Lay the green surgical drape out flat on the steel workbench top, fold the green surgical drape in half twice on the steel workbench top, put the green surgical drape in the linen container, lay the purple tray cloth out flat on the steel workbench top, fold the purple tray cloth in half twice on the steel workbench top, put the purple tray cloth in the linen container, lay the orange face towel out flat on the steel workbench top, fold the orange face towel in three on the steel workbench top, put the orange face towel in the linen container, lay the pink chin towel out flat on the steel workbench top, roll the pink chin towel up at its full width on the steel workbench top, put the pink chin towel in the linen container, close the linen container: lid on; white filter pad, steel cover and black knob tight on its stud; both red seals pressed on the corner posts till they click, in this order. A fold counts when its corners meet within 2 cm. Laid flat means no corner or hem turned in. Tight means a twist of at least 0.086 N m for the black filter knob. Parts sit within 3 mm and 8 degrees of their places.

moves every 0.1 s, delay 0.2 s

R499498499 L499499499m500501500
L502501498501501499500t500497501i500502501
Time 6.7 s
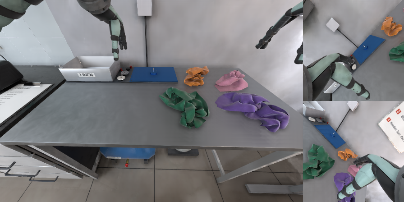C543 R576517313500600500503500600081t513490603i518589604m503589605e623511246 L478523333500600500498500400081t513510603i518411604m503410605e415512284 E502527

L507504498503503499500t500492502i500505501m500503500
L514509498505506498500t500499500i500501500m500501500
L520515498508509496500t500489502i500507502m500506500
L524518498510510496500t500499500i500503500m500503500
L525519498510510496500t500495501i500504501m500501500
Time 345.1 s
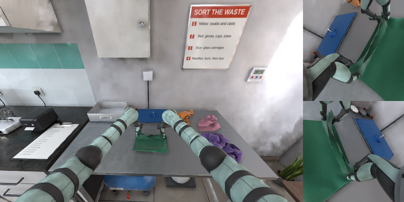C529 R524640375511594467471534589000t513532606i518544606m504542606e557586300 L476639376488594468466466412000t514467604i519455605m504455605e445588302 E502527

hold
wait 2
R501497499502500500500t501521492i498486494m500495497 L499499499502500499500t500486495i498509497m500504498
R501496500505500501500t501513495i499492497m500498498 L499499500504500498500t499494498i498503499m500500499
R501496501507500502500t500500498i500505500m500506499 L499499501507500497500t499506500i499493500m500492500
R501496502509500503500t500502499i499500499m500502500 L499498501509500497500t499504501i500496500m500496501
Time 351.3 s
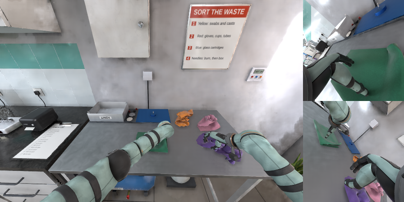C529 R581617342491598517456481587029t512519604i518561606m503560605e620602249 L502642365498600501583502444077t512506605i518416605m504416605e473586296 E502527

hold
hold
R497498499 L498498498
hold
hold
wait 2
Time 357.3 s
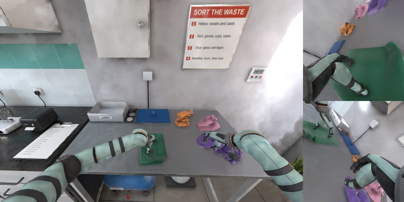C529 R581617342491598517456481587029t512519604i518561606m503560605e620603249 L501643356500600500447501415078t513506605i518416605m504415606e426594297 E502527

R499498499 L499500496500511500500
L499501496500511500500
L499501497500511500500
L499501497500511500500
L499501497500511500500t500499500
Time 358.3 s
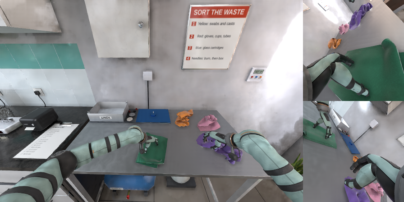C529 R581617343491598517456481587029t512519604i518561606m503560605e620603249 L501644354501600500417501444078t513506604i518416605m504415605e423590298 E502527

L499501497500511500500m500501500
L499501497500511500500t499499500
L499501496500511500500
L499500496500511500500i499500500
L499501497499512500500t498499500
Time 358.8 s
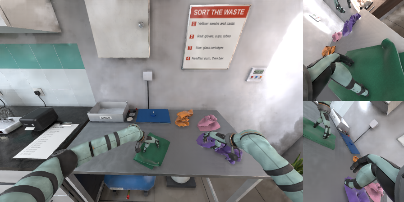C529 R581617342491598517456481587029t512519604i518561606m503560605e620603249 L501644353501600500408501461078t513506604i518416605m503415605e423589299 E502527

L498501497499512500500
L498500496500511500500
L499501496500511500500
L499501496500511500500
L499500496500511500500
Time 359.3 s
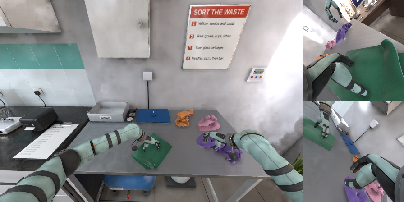C529 R581617342491598517456481587029t512519604i518561606m503560605e620603249 L501644352501600500402501481078t512506604i517416605m503415605e425590299 E502527

L499500497500511500500t500499501
L499501497500511500500
L499501496500511500500m501501500
L499500496500512500500
L499500497500512500500
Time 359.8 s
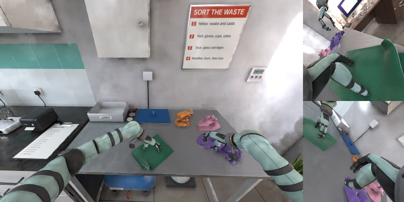C529 R581617342491598517456481587029t512519604i518561606m503560605e620603249 L501644351502600500400502502078t512506604i517416605m503415605e429590300 E502527

L499501497500511500500t500499500
L498501496499511500500
L498500496499511500500
L499500497500511500500i501499500
L499501497500511500500
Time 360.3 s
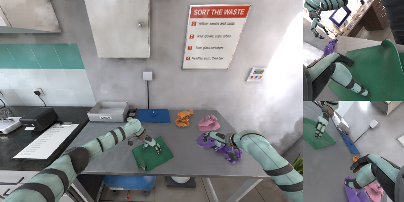C529 R581617342491598517456481587029t512519604i518561606m503560605e620603249 L501644349501600499403501523078t513506604i517416605m504416605e433589301 E502527

L499500496500512500500
L499500496500512500500m500499500
L499501496500511500500
L499500496500511500500i500501500
L499500496500511500500t499498501
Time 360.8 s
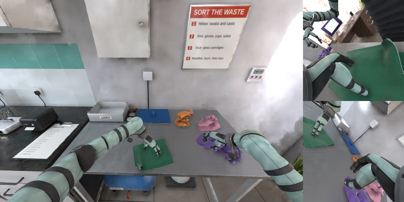C529 R581617342491598517456481587029t512519604i518561606m503560605e620603249 L501644348501600499410502544079t513507604i518415605m504416605e439588302 E502527

L499501496500511500500i499501500
L498500496500511500500
L498500496500511500500
L499501497500510500500t499497501
L499500497499507500500
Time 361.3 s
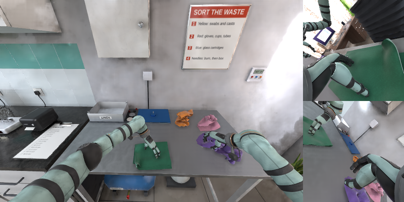C529 R581617342491598517456481587029t512519604i518561606m503560605e620603249 L501644347502600500422501563078t513507604i517416605m504415605e446586303 E502527

L499500497499504501500i501500501
hold
L499500498500501500500
L498500498
Lt500497501m500502500
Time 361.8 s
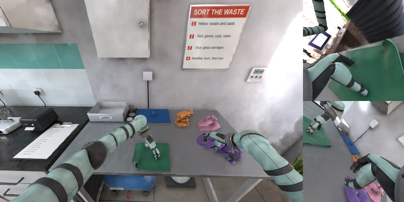C529 R581617342491598517456481587029t512519604i518561606m503560605e620603249 L501644347501600499427501568078t513506605i518416606m504415605e450585304 E502527

Lt500492502i500503501m500503501
Lt500488502i500507501m500505500
L498501496
L498501494500499500500
L498501491t501496500i500501500
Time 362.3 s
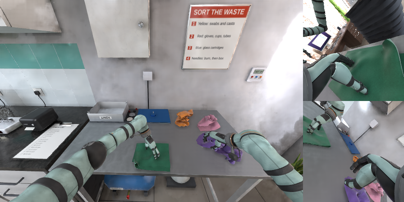C529 R581617342491598517456481587029t512519604i518561606m503560605e620603249 L501643346501600499427501568070t512501606i518419607m504418606e450585304 E502527

L498501489499498500500t501499500i500499500
L498501487t502502499i500498499
L498500486499498500500t502502499i500498499m500499500
L499500486t502502499i500498499
L498501487499499500500i500499500m499500500
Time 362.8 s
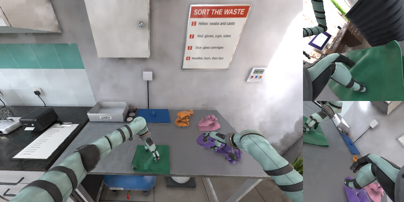C529 R581617342491598517456481587029t512519604i518561606m503560605e620603249 L501643342501600500425501566067t511499605i517420606m504420605e443588303 E502527

L498500489499499500500m500501500
L498500492
L499500495500499500500
Lt501500500
hold
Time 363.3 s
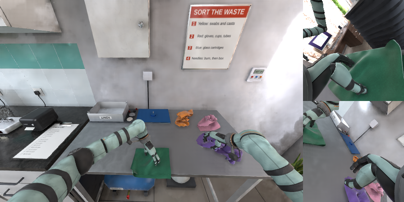C529 R581617342491598517456481587029t512519604i518561606m503560605e620602249 L501644337501600499424501565070t512502605i517419606m504420605e437590301 E502527

hold
R492499493503499501500 L498494498499499500500
R484500485506498503500 L497487498499498500500
R477502477508497505500 L496481498499496499500t500503500i500498499m500496500
R473503472510496506500t501498500i500501500m500501500e484523469 L495478498498494498500t500502500i500499499m500497500
R474503475509497504500 L492483497498491496500m500498500
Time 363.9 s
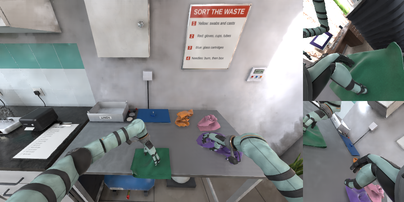C529 R577617339489597522455476586029t512519604i518561606m503560605e619605245 L501641336501600498423502564070t513502604i517419606m504420605e435590301 E502527

R477504480505498503500t500497500i500502500m500502500 L491489495498488494500t500498500i500502500m500502500
R480504483503499503500m500502500 L489493493498486493500t500495501i500503501
R483504485504499503500t500498500i500502500m500503500 L488494492498486493500t500498500i500503500
R485504486504499502500m500502500 L487495490498486494500t500498500i500502500
R486505486504499502500t500498500i500502500m500502500 L487495488498486494500t500494500i500505500m500502500
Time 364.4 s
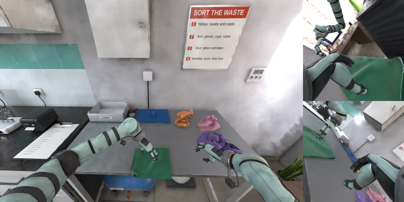C529 R564620327480592534454460579034t513516604i518563606m503562605e610616230 L497634334511599496412512545069t513501605i517420606m504419605e420592296 E502527

R486505487504499502500 L487496487498486493500t500497500i500503500m500505500
R487505488504499502500t500497500i500502500m500502500 L486496487498486493500m500501500
R488505489503499503500i500502500 L486496487498486494500t500493500i500505500m500504500
R488506490503499503500t500498500i500502500m500502500e486507486 L487497487498486494500t500497500i500504500m500504500
R488507491504499502500t500498500i500502500 L488498487498486494500t500497500m500505500
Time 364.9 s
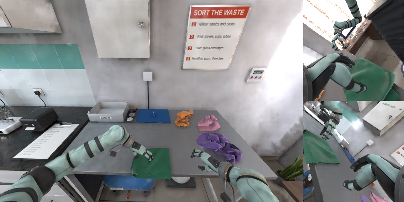C529 R557623321475588541454452575039t513513604i518565606m503565605e604620221 L490632328524597498405524519061t513497605i517425605m504422605e405597284 E502527

R488507492504499502500t500498500i500502500m500502500 L488498487499486494500t500497500i500504500m500505500
R488506492504499502500i500502500m500502500 L489498488499486493500m500505500
R487506492504499502500t500498500 L490499488499486493500m500504500
R486507493504499503500 L492500489500487493500t500500499m500501500
R485507494503499503500 L492501490502487493500t500495500i500504500m500502500
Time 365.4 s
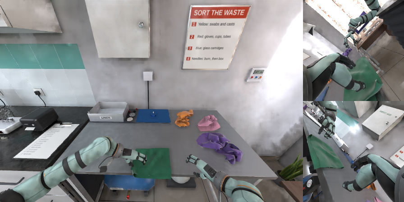C529 R551627317471584546455446571044t512511604i518567606m503568605e598623214 L484631322534594503406534495050t513492605i517430605m504429605e396601271 E502527

R484507494503500502500 L493503489503487492500t500500499i501500500m500501500
R483508493504500502500 L494504488504488492500t500499500
R482508493504500503500 L494505488504488492500i500498500
R482508494504500503500 L494506489504487492500
R482508495504500502500 L494508489504487492500
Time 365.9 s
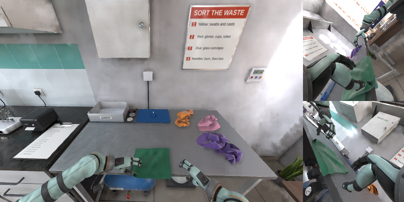C529 R542631314467579551457439567046t512510604i518568606m503568605e591625209 L480632317545588516416548474045t513490604i518432605m504431605e391607254 E502527

R482508496503500502500e486503494 L495510489504487492500
R484510496503500502500e490502496 L496510491504487492500
R485511497504500503500e496501498 L497510492504487492500
R487512498504499503500 L498511494504487492500
R489512499503499502500 L499513496504488493500
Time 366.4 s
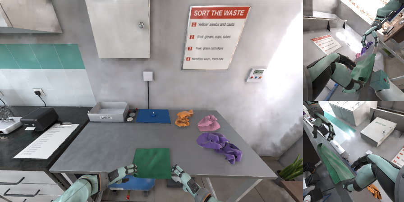C529 R532636312464574557460433562046t512510604i518568606m503568605e584626205 L477637312551579535433562459046t513490604i517431605m504431605e394615232 E502527

R491513502502500501500 L502514500503492496500
R493514504501500501500 L504515503501496498500
R496511505 L505512505
R498508505 L505508504
L503504502
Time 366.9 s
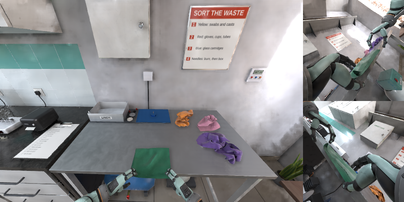C529 R526644313461569560463428558046t512510604i518568606m503568605e586627208 L477645311552571548448571452046t513490604i517431605m504431605e401620222 E502527

R500500500
hold
hold
hold
hold
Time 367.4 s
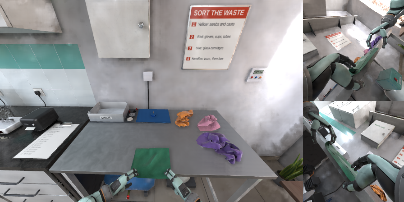C529 R525646314461569560463428559046t512510604i518568606m503568605e586627210 L478647312552571548448571452046t513490604i517431605m504431605e404621222 E502527

R501499501 L501499501
R502499501 L501499502
hold
hold
R499498501502500501500t500499500i500502500m500501500 L503499500502500498500t500502500i500499500m500499500
R497498502505500503500t500498500i500503500m500503500 L505499502504500496500t500503500i500497500m500497500
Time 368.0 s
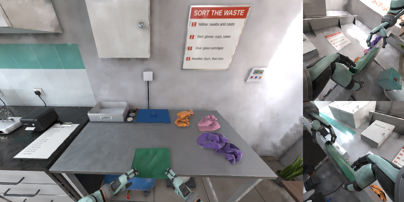C529 R525646314461570560463428559046t512510604i518568606m503568605e587627211 L479647313552571548448571452046t513490604i517431605m504431605e404622222 E502527

R496498504508500505500t500494500i500506500m500506500 L507498505506500493500t500506500i500494500m500494500
R497498507510500507500 L509498507508500491500
R498499509512500508500 L508498509510499489500
R499498510513500508500t501503500i500498500m500497500 L505498510511499489500t500497500i500502500m500504500
R500494506509500506500t501505500i500499500m500499500 L502494507508500492500i500501500m500501500
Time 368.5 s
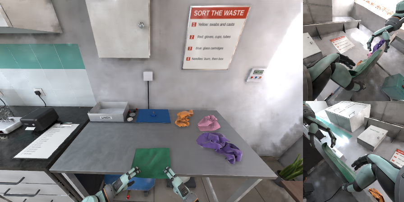C529 R523645317455557569470418548056t512505604i518574606m503574605e596625222 L482647316560558555457581460056t513495604i517426606m504426605e425629217 E502527

R500489501504500503500t501510500i500496500m500497500 L499489502503500496500t500491500i500504500m500502500
R500485498502500501500t500504500m500496500 L498486499t500496500m500504500
R500484498t500505500i500496500m500495500 L499484498t500496500i500506500m500505500
R500488500t500503500i500495500m500495500 L500488500t500496500m500505500
R500493503t500504500m500495500 L500493502i500504500m500505500
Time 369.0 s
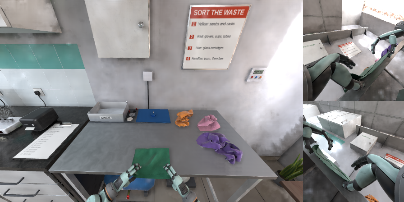C529 R524640318452545575476411538046t513512604i518570606m503570605e598624225 L483642318565547560466588468047t513489605i517429606m504430605e429630217 E502527

R498496506t500503500i500495500m500495500 L502496504t500496500i500505500m500505500
R497498508t500503500i500495500m500495500 L503497505t500497500i500505500m500505500
R498498508t500504500m500499500 L503498505i500502500m500501500
R498498506t499500500m500498500 L502498503t500491499i500506499m500503499
Rt500503500i500496500m500498500 Lt500499500i500502500m500501500
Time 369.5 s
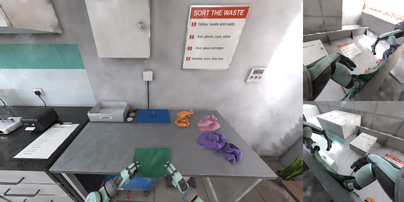C529 R523638321452545575476411538036t513516604i518564606m503563605e597625226 L483639320565547560466588468036t513485605i517436606m504437605e428630218 E502527

Rt499500500i500499500m500499500 L500499500t500494499i500506499m500504499
Lt500503500i500499500m499500500
Rt500499500
hold
Lm500499500
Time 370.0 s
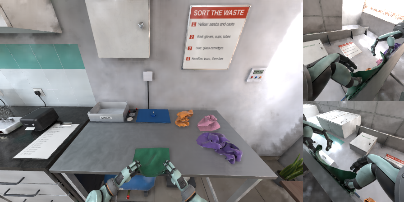C529 R522638323452545575476411538031t512518604i518561606m503561605e597625228 L484639321565547560466589468027t513480604i517441605m503439605e429631220 E502527

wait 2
R499498501498500499500 L501499500499500502500
R499498502496500497500 L502498501497500504500
R498498503493500495500 L502498503494500506500e474495512
R496498504490500494500 L503498504492500509500e457489523
R496497503489500493500 L504498503491500510500
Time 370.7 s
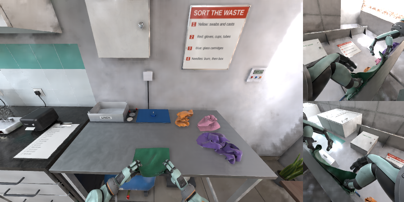C529 R522638323452548574474412541032t513517604i518561606m503562605e595626227 L484639321564550559464587466031t513482604i517439605m503438605e426630220 E502527

R497497502490500493500e457510481 L510493501493502507500e431462562
R499499502490500493500e458508486 L505494501494501507500e429437588
R499500502489500493500e463506494 L496501502491499510500e450431584
R500500502488500492500e471504501 L494504503489499512500e477444563
R501500501487500492500e481503507 L499502501489500512500m500501500e492456549
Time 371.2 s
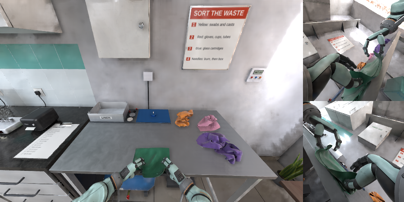C529 R521638325459567562464426556032t513517604i518561606m503562605e577631218 L488638322555566550451575455031t513482604i517439605m503438605e395613249 E502527

R501500499488500492500t500503500i500496500m500497500e490502510 L501501499490500512500t500497500i500503500m500503500e499464539
R503501497492500494500t500505500i500494500m500495500e498501506 L499501497493500509500t500496500i500504500m500504500e500475525
R503502495495501497500t500508500i500491500m500492500e503500502 L497501496495501505500t500493500i500507500m500507500
R503502495497500498500t500511500m500489500e507499501 L497501496497501502500t500489500i500511500m500511500
R502501495t500504500i500493500m500495500e509499501 L498501496499500501500t500499500i500501500m501500500
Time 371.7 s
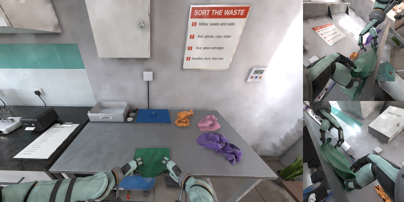C529 R522640324470584546455445570025t513520604i518557606m503558605e569632220 L485641322539584537439554442026t513480604i517442605m503441605e388589273 E502527

Rt500503500i500493500m500495500e509499501 L499501497t500493498i500505498m500502499
R501500498t500504500i500493500m500495500e508499501 L500500498t500499500i500503500m500503500
Ri500493500e505499501 Li500503501m500504501
Rt500505500i500493499m500494500 L500498499t500499501i500502501m500504501
Rt500505500i500493498m500494500 L500498499t500497501i500505500m500505500
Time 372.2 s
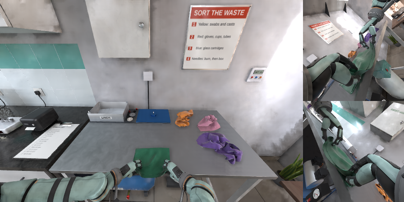C529 R522642323472585544454447571007t513528605i518547606m503548606e573632220 L484642321538586535438552441011t513472604i517449605m503448605e388589273 E502527

Rt500505500i500494498m500494500 Li500506500m500506500
Rt500506499m500493499 Lt500495500i500506500m500506500
Rt500507498i499496499m500496498 Lt500494500i500506500m500506500
R501498498t501514495i498491496m501494496 L501498498t500494500i500506499m500506500
Rt502521492i498486494m501492495 Lt500493499i500507498m500507499
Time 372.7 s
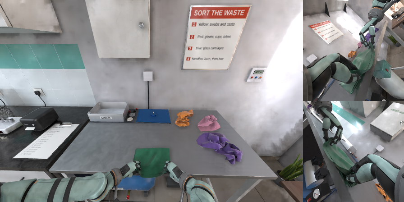C529 R522642323471585544454447571001t513530606i519543606m503543607e573632221 L484642321538586535438552441002t513470605i517455606m503455606e388589273 E502527

Rt502522492i498486494 L501498498t500492498i500505498m500503498
Rt502523491 Lt501485495i499510496m501506497
Lt501478492i498514494m501508496
Lt502475490i498515493m501509495
Li498514494
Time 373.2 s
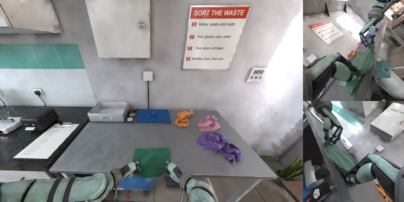C529 R522641323471585544454447571000t512530605i517541605m503543606e573632220 L484642320538586535438552441000t513470606i518458605m503457606e388589273 E502527

hold
hold
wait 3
R501494500e504500503 L499494502
R502488502e509500507 L498488505501500500500
R504481506502500501500e512499512 L498481509501500499500
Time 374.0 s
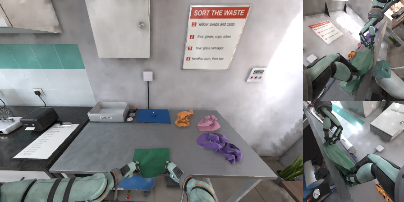C529 R522641323471585544454447571000t513530605i518541605m503543606e573632220 L484642320538586535438552441000t512470606i517458605m503458606e388589273 E502527

R505476510502500502500e509499515 L497476513502500498500
R504474513502500502500e504500518 L497475515502500498500
R503474514502500501500e501500521 L499475517
R502475516e503499527 L500475519e502475516
R501475519499501499500e510496535 L501475520499500501500e505466521
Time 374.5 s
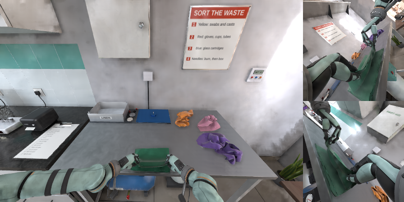C529 R524631327469583546455444570000t513530605i518541605m502543606e577632228 L483632327540584537439554443000t512469606i517458605m503458606e386582276 E502527

R502477522498501499500 L501476522e508462522
R502479524498500499500 L501478524499500502500e510463520
R502481525498500498500 L501482524498500502500e512467519
R502485525 L500485525498500502500e514471518
R501488527498500499500 L500488527498500503500e516473517
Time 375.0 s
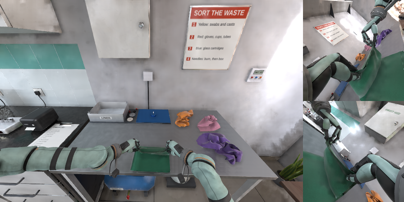C529 R524619340471585544454447571000t513530605i518541605m502543606e579628249 L483620340539585536438553442000t512469606i517458605m503458606e391562288 E502527

R501490530498500498500 L501490529498499503500e519476517
R502493530498500498500 L502494529498499503500e519482515
R503497528498500499500 L501498529e519489514
R502504526 L500504527e517500512
R501512523 L500511523500500501500e513512509
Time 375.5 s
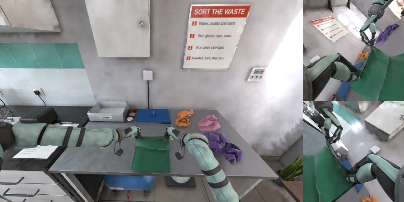C529 R524614355473587541453451573000t513530605i518541605m502543606e578623263 L483615354535588532436548440000t512469606i517458605m503458606e398551294 E502527

R501512517 L500511517e509515506
R501510511 L499510511
R501505504 L499505505
R501501500
hold
